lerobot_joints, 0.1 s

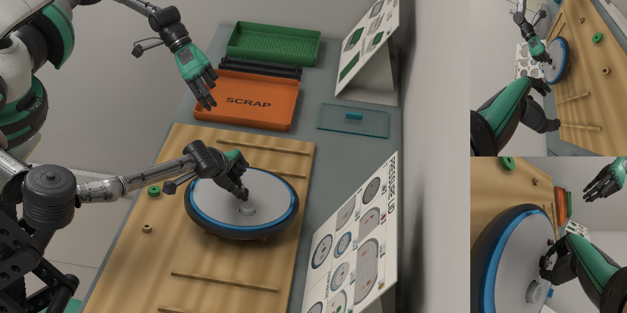R joints 88 34 -88 84 107 -39 -84, 604 4 100, 60 20 -77, -32 95 1, 16, tips 15 25 124, 15 68 126, 7 45 63, -10 42 56, -22 42 51. L joints 21 94 -10 130 89 -41 -36, 468 256 190, 52 17 -84, -37 93 -5, 64, tips 15 -10 124, 23 -89 125, 6 -88 125, -10 -40 66, -21 -39 59. Torso joints 254. Base. Camera 781 -1453 1149, -11 83 -55, 98 17 6
{"right_j1.pos": 87.5, "right_j2.pos": 34.4, "right_j3.pos": -87.5, "right_j4.pos": 84.1, "right_j5.pos": 107.0, "right_j6.pos": -38.7, "right_j7.pos": -84.4, "right_grip.pos": 16, "right_thumb_x.pos": 15.1, "right_thumb_y.pos": 25.5, "right_thumb_z.pos": 124.4, "right_index_x.pos": 15.4, "right_index_y.pos": 67.7, "right_index_z.pos": 125.6, "right_middle_x.pos": 6.9, "right_middle_y.pos": 44.8, "right_middle_z.pos": 62.9, "right_ring_x.pos": -9.7, "right_ring_y.pos": 42.5, "right_ring_z.pos": 56.0, "right_little_x.pos": -21.9, "right_little_y.pos": 41.9, "right_little_z.pos": 51.0, "left_j1.pos": 21.3, "left_j2.pos": 93.9, "left_j3.pos": -9.7, "left_j4.pos": 130.5, "left_j5.pos": 88.9, "left_j6.pos": -41.5, "left_j7.pos": -35.7, "left_grip.pos": 67, "left_thumb_x.pos": 15.0, "left_thumb_y.pos": -9.6, "left_thumb_z.pos": 124.3, "left_index_x.pos": 23.4, "left_index_y.pos": -89.5, "left_index_z.pos": 125.4, "left_middle_x.pos": 6.1, "left_middle_y.pos": -87.7, "left_middle_z.pos": 125.0, "left_ring_x.pos": -9.9, "left_ring_y.pos": -39.8, "left_ring_z.pos": 66.2, "left_little_x.pos": -21.1, "left_little_y.pos": -39.1, "left_little_z.pos": 59.4, "t1.pos": 253.7, "forward.pos": 0.0, "left.pos": 0.0, "turn_left.pos": 0.0}

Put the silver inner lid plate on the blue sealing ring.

{"right_j1.pos": 87.5, "right_j2.pos": 34.5, "right_j3.pos": -87.8, "right_j4.pos": 84.0, "right_j5.pos": 107.4, "right_j6.pos": -38.5, "right_j7.pos": -84.8, "right_grip.pos": 23, "right_thumb_x.pos": 15.1, "right_thumb_y.pos": 19.5, "right_thumb_z.pos": 124.4, "right_index_x.pos": 15.4, "right_index_y.pos": 73.7, "right_index_z.pos": 125.6, "right_middle_x.pos": 6.9, "right_middle_y.pos": 43.8, "right_middle_z.pos": 65.9, "right_ring_x.pos": -9.7, "right_ring_y.pos": 41.5, "right_ring_z.pos": 58.0, "right_little_x.pos": -21.9, "right_little_y.pos": 40.8, "right_little_z.pos": 53.0, "left_j1.pos": 30.0, "left_j2.pos": 77.1, "left_j3.pos": -14.8, "left_j4.pos": 130.4, "left_j5.pos": 74.3, "left_j6.pos": -56.5, "left_j7.pos": -25.2, "left_grip.pos": 49, "left_thumb_x.pos": 15.0, "left_thumb_y.pos": -14.7, "left_thumb_z.pos": 124.3, "left_index_x.pos": 23.4, "left_index_y.pos": -77.5, "left_index_z.pos": 125.4, "left_middle_x.pos": 6.1, "left_middle_y.pos": -75.7, "left_middle_z.pos": 125.0, "left_ring_x.pos": -9.9, "left_ring_y.pos": -39.9, "left_ring_z.pos": 66.2, "left_little_x.pos": -20.9, "left_little_y.pos": -39.0, "left_little_z.pos": 59.4, "t1.pos": 255.2, "forward.pos": 0.0, "left.pos": 0.1, "turn_left.pos": 0.0}
